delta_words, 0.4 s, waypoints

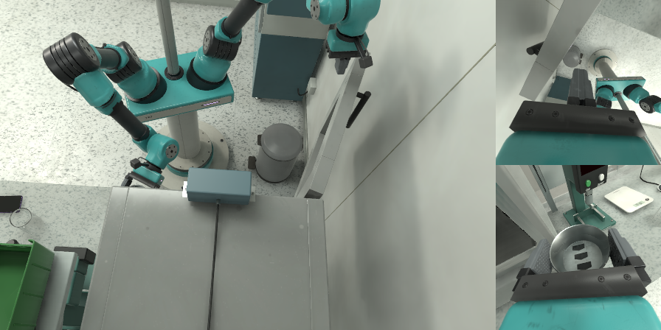R -284 1137 406, -44 24 -87, -89 0 45, 89. L 316 752 666, 6 98 -17, -100 5 -8, 0. Camera 1363, 7 90 43, 100 -8 0

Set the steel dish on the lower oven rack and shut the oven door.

R right 139 up 60 away 22 ccw 11 close 10 L right 105 up 1 away 1 tipnear 4 cw 9 tipright 3
